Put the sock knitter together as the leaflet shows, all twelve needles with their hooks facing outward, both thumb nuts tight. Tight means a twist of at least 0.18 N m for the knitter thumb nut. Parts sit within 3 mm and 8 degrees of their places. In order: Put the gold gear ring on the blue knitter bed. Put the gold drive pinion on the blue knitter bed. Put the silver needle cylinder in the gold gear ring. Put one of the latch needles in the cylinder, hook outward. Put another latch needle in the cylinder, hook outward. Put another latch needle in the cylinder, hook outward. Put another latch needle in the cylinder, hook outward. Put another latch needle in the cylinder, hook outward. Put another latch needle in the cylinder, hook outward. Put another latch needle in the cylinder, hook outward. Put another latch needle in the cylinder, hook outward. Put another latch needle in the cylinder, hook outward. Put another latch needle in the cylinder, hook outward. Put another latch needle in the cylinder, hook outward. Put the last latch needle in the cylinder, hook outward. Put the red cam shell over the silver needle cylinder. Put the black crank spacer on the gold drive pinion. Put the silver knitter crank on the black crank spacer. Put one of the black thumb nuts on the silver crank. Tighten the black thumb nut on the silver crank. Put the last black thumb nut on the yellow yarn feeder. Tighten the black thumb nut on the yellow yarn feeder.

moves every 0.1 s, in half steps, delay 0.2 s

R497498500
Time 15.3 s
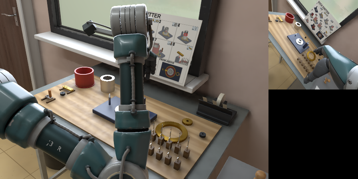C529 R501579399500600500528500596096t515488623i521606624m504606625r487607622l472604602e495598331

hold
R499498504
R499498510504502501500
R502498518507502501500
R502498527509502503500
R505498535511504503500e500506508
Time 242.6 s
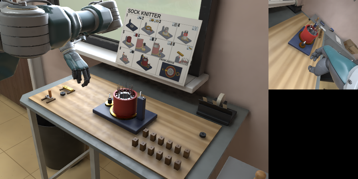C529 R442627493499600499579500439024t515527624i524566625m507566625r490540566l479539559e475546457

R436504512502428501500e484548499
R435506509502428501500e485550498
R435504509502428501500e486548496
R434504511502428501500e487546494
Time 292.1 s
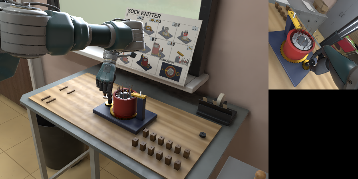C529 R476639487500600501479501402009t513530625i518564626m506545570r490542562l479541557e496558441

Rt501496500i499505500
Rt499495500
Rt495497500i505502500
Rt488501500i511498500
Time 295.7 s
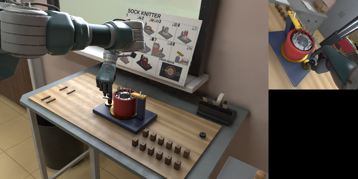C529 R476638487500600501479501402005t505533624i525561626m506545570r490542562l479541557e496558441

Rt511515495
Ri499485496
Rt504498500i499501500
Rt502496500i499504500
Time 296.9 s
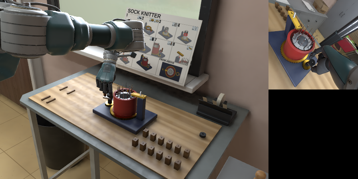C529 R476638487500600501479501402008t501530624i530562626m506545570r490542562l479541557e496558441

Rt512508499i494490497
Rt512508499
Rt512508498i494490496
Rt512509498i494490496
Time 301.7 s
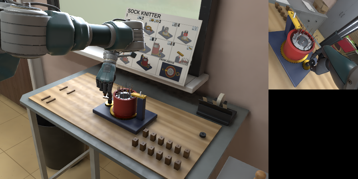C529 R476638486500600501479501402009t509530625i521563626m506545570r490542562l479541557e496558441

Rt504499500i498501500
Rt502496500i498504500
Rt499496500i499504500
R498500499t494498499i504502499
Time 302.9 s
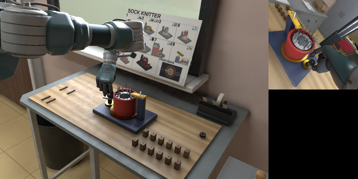C529 R476639487500600501479501402002t501535624i530558625m506545570r490542562l479541557e496558441

Rt512508498i495490496
Rt512509497i494490495
Rt512510496i493489495
Rt512512496i494489495
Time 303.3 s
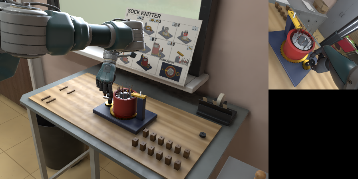C529 R476639487500600501479501402003t505534625i527560626m506545570r490542562l479541557e496558441

Rt511513496i494488496
Rt510514495
Rt509515495
Rt503499500i497500500
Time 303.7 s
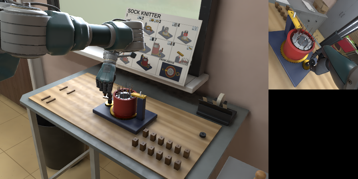C529 R476639487500600501479501402008t511531625i520563626m506545570r490542562l479541557e496558441

Rt502496500i498503500
Rt501495500i498504500
Rt497497499i502503499
Rt491499500i509500500
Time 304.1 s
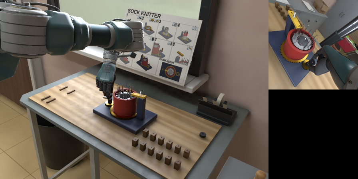C529 R476639487500600501479501402012t516529625i515565626m506545570r490542562l479541557e496558441

Rt485504500i514496500
Rt485507500i514493500
Rt492509500i507492499
Rt502511499i499490498
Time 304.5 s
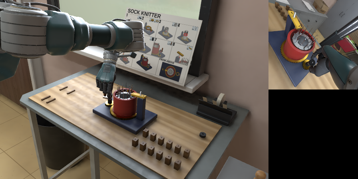C529 R476639487500600501479501402015t508526624i523567626m506545570r490542562l479541557e496558441

Rt510514498i494487496
Rt511513498i493487496
Rt511508499i494490497
Rt512508499i494490497
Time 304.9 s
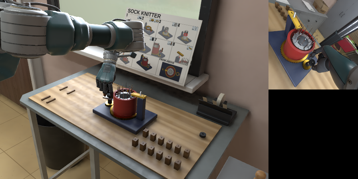C529 R476639487500600501479501402001t502536624i529558625m506545570r490542562l479541557e496558441

Rt512508498i493490496
Rt512509497i493490495
Rt513511496i493489495
Rt513512496i494488495
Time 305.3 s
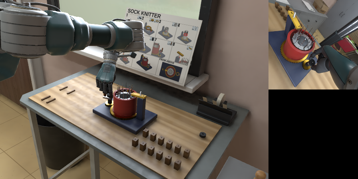C529 R476639487500600501479501402003t505534625i526560626m506545570r490542562l479541557e496558441

Rt512514495i495487495
Rt510515495
Ri500486496
Rt502498500i499502500
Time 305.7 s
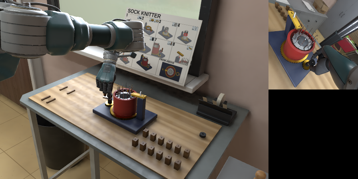C529 R476639487500600501479501402009t512530625i518564626m506545570r490542562l479541557e496558441

Rt501495500i499504500
Rt499496500i500504500
Rt494498500i506502500
Rt487502500i512498500
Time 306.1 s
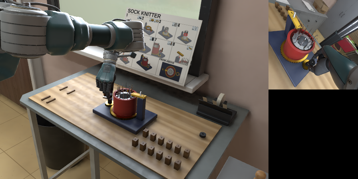C529 R476639487500600501479501402013t516528625i515566626m506545570r490542562l479541557e496558441

Rt485506500i515494500
Rt489508499i510492499
Rt498510499i502490499
Rt507513499i495488497
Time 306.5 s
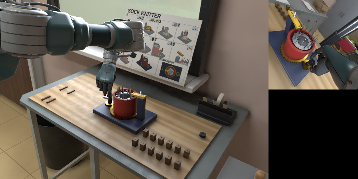C529 R476639487500600501479501402013t505527625i526566626m506545570r490542562l479541557e496558441

Rt511514498i493486496
Rt512509499i494489496
hold
Rt512509498i494490496
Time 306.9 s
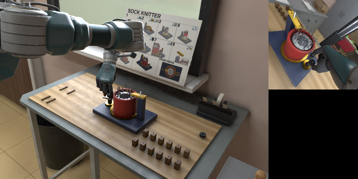C529 R476639487500600501479501402002t502535624i529559625m506545570r490542562l479541557e496558441

Rt512509497i493490495
Rt513510496i492489495
Rt513511496i493488495
Rt513513496i494487496
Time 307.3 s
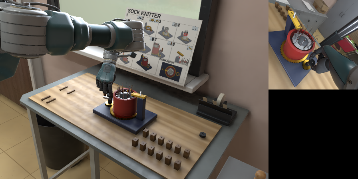C529 R476639487500600501479501402004t505533624i526561626m506545570r490542562l479541557e496558441

Rt512514496
hold
Rt504500499i498500499
Rt501496499i499503499
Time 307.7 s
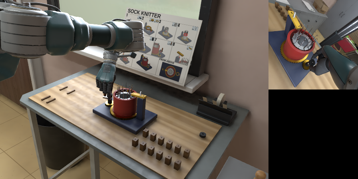C529 R476639487500600501479501402010t513529625i517565626m506545570r490542562l479541557e496558441

Rt500496499i499504499
Rt495497500i503502500
Rt489500500i510499500
Rt484505500i514495500
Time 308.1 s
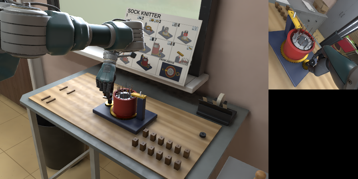C529 R476639487500600501479501402014t517527624i515567625m506545570r490542562l479541557e496558441

Rt486508500i513493500
Rt494509500i505492499
Rt504512499i498489498
Rt510514498i493486496
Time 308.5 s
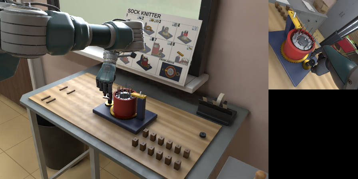C529 R476639487500600501479501402010t502529624i529564625m506545570r490542562l479541557e496558441

Rt513509499i494489497
hold
Ri494491497
Rt511509498i493490496
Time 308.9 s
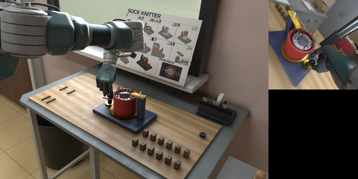C529 R476639487500600501479501402000t502536624i528558625m506545570r490542562l479541557e496558441

Rt512510497
Rt512511496i494489495
Rt512512495i494488495
Rt511514495
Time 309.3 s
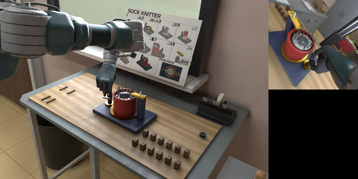C529 R476639487500600501479501402005t506533625i525561626m506545570r490542562l479541557e496558441

hold
Rt504500500i498500500
Rt502497500i498503500
Rt502495500i498505500
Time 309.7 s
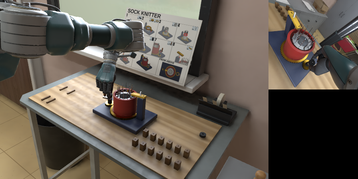C529 R476639487500600501479501402009t515530624i516564625m506545570r490542562l479541557e496558441

Rt499496500i501503500
Rt492499500i507501500
Rt486503500i513497500
Rt485507500i515493500
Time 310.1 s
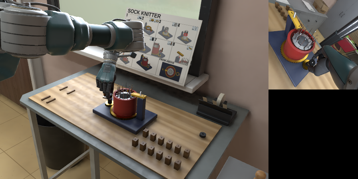C529 R476639487500600501479501402016t516526625i515568626m506545570r490542562l479541557e496558441

Rt490508499i509492499
Rt500511499i501490498
Rt508513499i494487497
Rt511514498i493487496
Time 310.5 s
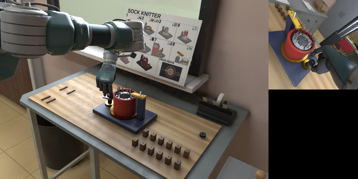C529 R476639487500600501479501402008t500531625i531562626m506545570r490542562l479541557e496558441

Rt512508499i494490497
hold
Rt512508498i494490496
Rt512509497i493490495
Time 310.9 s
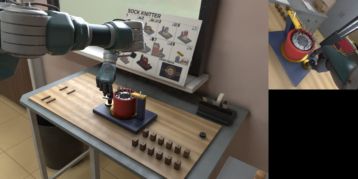C529 R476639487500600501479501402001t503536624i528558625m506545570r490542562l479541557e496558441

Rt513510496i493490495
Rt513511496i493489495
Rt512513496
Rt511514496i496487496
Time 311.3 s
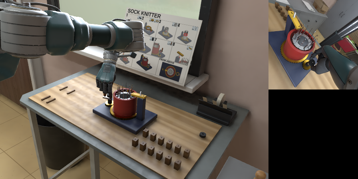C529 R476639487500600501479501402006t507532624i523562625m506545570r490542562l479541557e496558441

Rt509515495
Rt504499500i498501500
Rt502496500i499504500
Rt500495500
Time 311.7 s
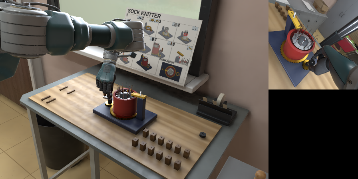C529 R476639487500600501479501402010t515530625i516564626m506545570r490542562l479541557e496558441

Rt494497499i504502499
Rt488501500i511498500
Rt484506500i515495500
Rt488508500i512493500
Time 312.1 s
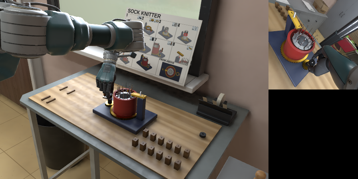C529 R476639487500600501479501402016t516525625i516568625m506545570r490542562l479541557e496558441

Rt496510499i504491499
Rt505512499i496488498
Rt510514498i492486496
Rt512509499i493489496
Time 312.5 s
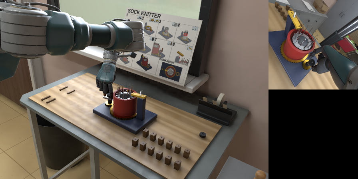C529 R476639487500600501479501402005t500533624i531561625m506545570r490542562l479541557e496558441

Rt512509499i494490496
Rt512509498
Rt512510497i494489495
Rt513510496i494489495
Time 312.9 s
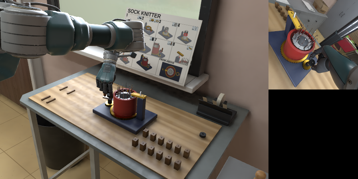C529 R476639487500600501479501402003t503534625i527560626m506545570r490542562l479541557e496558441

Rt513511496i493488495
Rt513513496i494487495
Rt512514496
Ri498486495
